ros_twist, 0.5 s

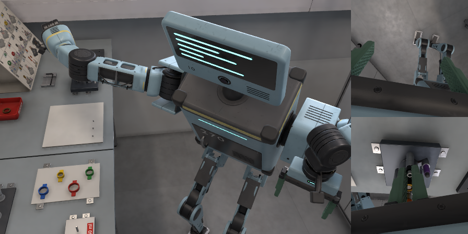R 55 -804 86, -14 16 -98, -54 -84 -6, 9. L 319 292 244, 0 0 -100, 0 -100 0, 110. Base. Camera 909 260 951, -65 -38 -66, -53 85 3

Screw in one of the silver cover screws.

right_twist: {linear: {x: -0.006, y: -0.004, z: -0.001}, angular: {x: -0.19, y: 0.20, z: -1.32}}
right_gripper: {position: 0.024}
left_twist: {linear: {x: 0.000, y: 0.000, z: 0.000}, angular: {x: 0.00, y: 0.00, z: 0.00}}
left_gripper: {position: 0.110}
cmd_vel: {linear: {x: 0.000, y: 0.000}, angular: {z: 0.000}}
